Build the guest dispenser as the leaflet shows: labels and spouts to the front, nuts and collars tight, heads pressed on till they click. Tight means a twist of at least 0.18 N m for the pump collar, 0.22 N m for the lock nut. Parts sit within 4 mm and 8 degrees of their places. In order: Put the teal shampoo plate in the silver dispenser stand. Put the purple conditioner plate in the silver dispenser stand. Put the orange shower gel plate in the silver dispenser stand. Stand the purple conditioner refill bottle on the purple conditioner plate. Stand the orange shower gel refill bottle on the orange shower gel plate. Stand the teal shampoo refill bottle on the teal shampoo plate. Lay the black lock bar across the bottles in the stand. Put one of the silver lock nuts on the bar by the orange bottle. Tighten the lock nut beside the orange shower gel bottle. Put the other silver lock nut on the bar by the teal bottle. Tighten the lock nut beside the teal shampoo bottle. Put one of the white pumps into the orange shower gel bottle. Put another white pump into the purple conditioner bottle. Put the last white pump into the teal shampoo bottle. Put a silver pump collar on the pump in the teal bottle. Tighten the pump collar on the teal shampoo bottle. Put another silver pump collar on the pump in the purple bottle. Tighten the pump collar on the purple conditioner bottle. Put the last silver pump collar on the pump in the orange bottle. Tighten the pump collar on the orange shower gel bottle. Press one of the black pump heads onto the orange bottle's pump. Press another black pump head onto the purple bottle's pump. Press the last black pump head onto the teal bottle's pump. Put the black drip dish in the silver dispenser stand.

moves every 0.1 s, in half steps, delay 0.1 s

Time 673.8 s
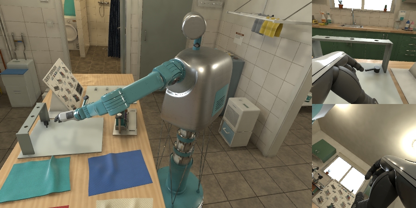C530 R532635593416537460466407484022t517521606i517573608m506544574e620655564 L380667474459570559586507551058t515504625i515405626m506457574e465598415

L458514491497500503500t500489500i500510500
L457514492497500503500t500489500i500510500
L455516494499498504500t500489500i500510500
L459516497t500490500i500510500
L463512495t500490500i500511500
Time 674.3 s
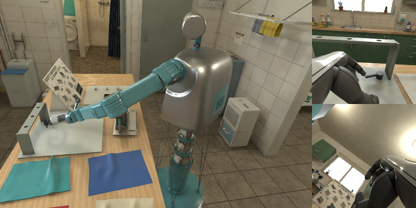C530 R532635593416537460466407484022t517521606i517573608m506544574e620655564 L369671472457569558585510552033t515487625i515421626m506457574e463606421

L464510493t500491500i500506500
L465508495t500501499i500504499
L468506494t500496499i500509498m500500499
L471506494t500497500i500504500m500499500
L473506495t500496500m500500501
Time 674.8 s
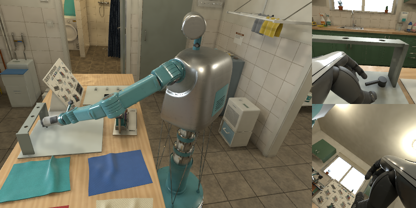C530 R532635593416537460466407484022t517521606i517573608m506544574e620655564 L360673471457569558585510552020t515479624i515432625m506457574e460611428

L477506494t500497500m500500501
Li500503500
L496500499t500494499i500507498m500500498
Lt500501500i500501499m500500499
Lt500499500i500498500m500500501
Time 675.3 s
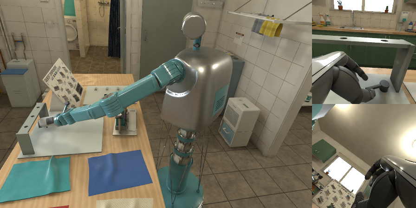C530 R532635593416537460466407484022t517521606i517573608m506544574e620655564 L356674470456569558585510552012t515474624i515437625m506457574e458612432

Lm500500501
L497504503
L495510509500502500500
L491514514
L487516518499502502500
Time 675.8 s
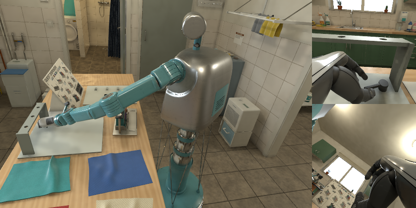C530 R532635593416537460466407484022t517521606i517573608m506544574e620655564 L355676471457569558585510551014t515474624i516433625m506457574e458613434

L487514518
L491514514
L496510507
hold
L500500500500500500500
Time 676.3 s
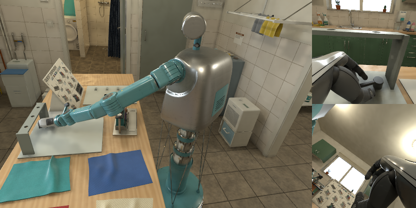C530 R532635593416537460466407484022t517521606i517573608m506544574e620655564 L353679474457569558586511551014t515474624i516433625m506457574e456617441

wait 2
L498498499t500498500i500502500
Lt500499500i500501500
Lt500494499i500506499m500500498
Lt500497500i500504500m499500500
Lt500497500i500504500m500500501
Lt500498501i500503501m500500501
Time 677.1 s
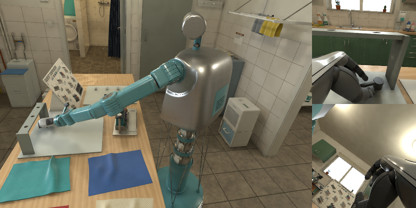C530 R532635593416537460466407484022t517521606i517573608m506544574e620655564 L353679474457569558586511551008t516470624i516438625m506457573e456617441

Li500504500
Lt499497500i500505500
Lt500495500i501506500
Li501505500
Lt500496500i501506500
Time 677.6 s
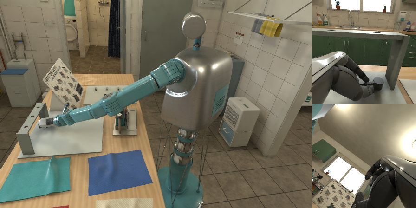C530 R532635593416537460466407484022t517521606i517573608m506544574e620655564 L353679474457569558586511551002t515467624i516443626m506457574e456617441

Lt500499499i500503499
Lt500493498i501508497m500500498
Lt501487496i502514494m500500497
Lt502482494i503513494m500500497
Li502511494m500500497
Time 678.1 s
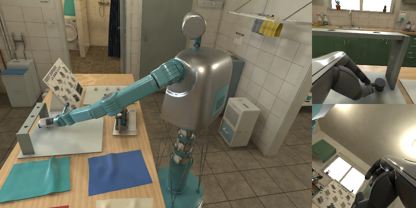C530 R532635593416537460466407484022t517521606i517572608m506544574e620655564 L353679474457569558586511551000t515467625i517449625m506457573e456617441

Lt503482494i502509495m500500497
Lt503482494m500500497
hold
Lt504486495i502514494m500500497
hold
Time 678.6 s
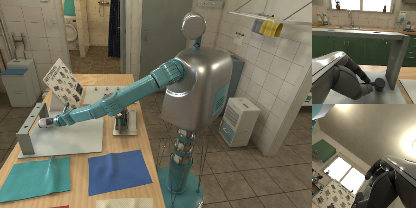C530 R532635593416537460466407484022t517521606i517573608m506544574e620655564 L353679474457569558586511551000t514463624i518446625m506456568e456617441

L503498500
L503494500m500500497
L504492498
L504492501
Lm500499498
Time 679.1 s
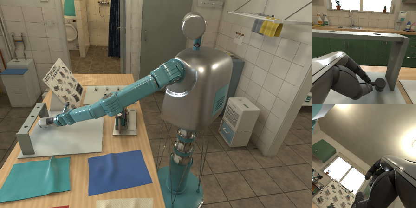C530 R532635593416537460466407484022t517521606i517573608m506544574e620655564 L353678474457569558586511551000t515463624i519446625m506456564e457616440

L502498501
hold
Lt505487495m500499500
hold
L501500498
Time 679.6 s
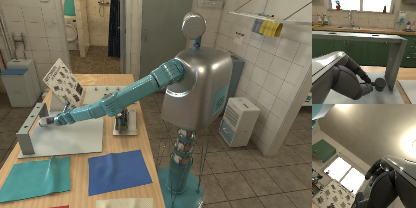C530 R532635593416537460466407484022t517521606i517573608m506544574e620655564 L354677474457569558586511551000t515463624i519446625m506455563e457616439

L508500499t504488496i500513494
L518498497i500513495
L535498495t503489496i500512495
L546498492t503489497i501511496
L550496493t502489497
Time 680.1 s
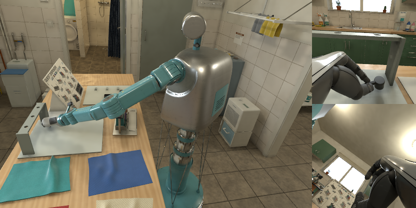C530 R532635593416537460466407484022t517521606i517573608m506544574e620655564 L359677474457569558585511551000t517464624i517446625m506455563e459615433

L552492494
L562492497t501490497
L575494500e531484448
L584494505e538488448
L590492508e537486453
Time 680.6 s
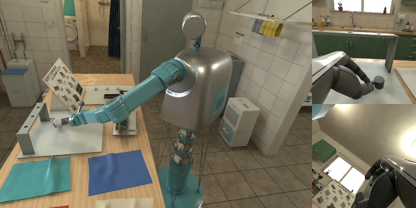C530 R532635593416537460466407484022t517521606i517572608m506544574e620655564 L376675473457569558585511551000t518464624i517446626m506455563e466611420

L582490508e531484460
L569494508e526488469
L546498504e518494481
L530500502e513498487
hold
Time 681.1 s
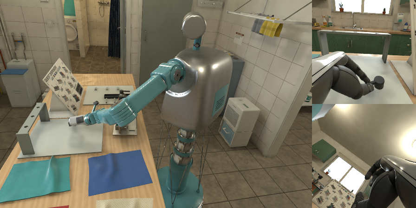C530 R532635593416537460466407484022t517521606i517573608m506544574e620655564 L393673475457569558585511551000t518464624i517446626m506455563e473608410

hold
L500500500
hold
hold
L500492500t500490497
L500484500e501488496
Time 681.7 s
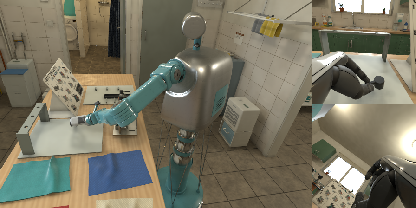C530 R532635593416537460466407484022t517521606i517572608m506544574e620655565 L395673475457569558586511551000t518464624i517446626m506455563e474608410

L502474501e502484491
L502466501e502480491
L500468500e499478492
L500474500e499482494
L500488500
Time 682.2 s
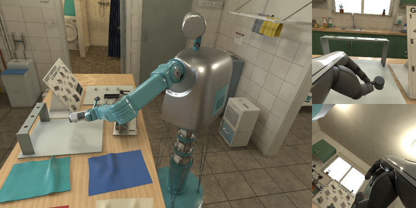C530 R532635593416537460466407484022t517521606i517573608m506544574e620655564 L395666475457569558586511551000t517464624i517446625m506455563e474603408

hold
hold
hold
B500500503
B500499513
B499498527
